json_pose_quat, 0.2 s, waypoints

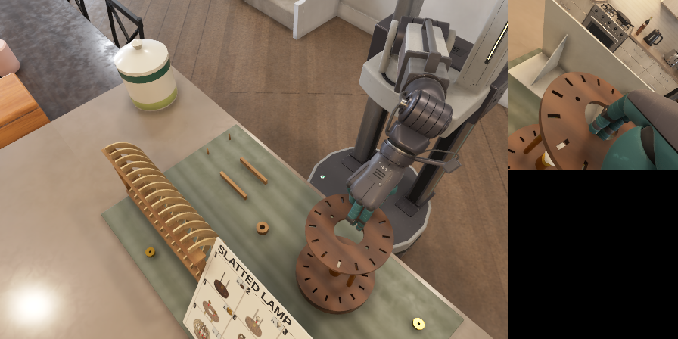R 627 281 1192, 1 0 -100, 100 2 1, 53, tips 15 13 122, 23 80 123, 7 81 123, -7 29 64, -17 31 57. Base. Camera 1025 435 1889, -35 -46 -81, -76 65 -5
{"arm": {"position": [0.627, 0.281, 1.192], "rotation": [0.004, 0.700, 0.714, 0.002], "gripper": 0.053, "thumb": [0.015, 0.013, 0.122], "index": [0.023, 0.080, 0.123], "middle": [0.007, 0.081, 0.123], "ring": [-0.007, 0.029, 0.064], "little": [-0.017, 0.031, 0.057]}, "base": [0.000, 0.000, 0.000]}

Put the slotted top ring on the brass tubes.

{"arm": {"position": [0.626, 0.281, 1.188], "rotation": [0.000, 0.700, 0.714, 0.005], "gripper": 0.038, "thumb": [0.016, 0.037, 0.116], "index": [0.024, 0.067, 0.122], "middle": [0.006, 0.067, 0.120], "ring": [-0.008, 0.029, 0.063], "little": [-0.016, 0.031, 0.058]}}
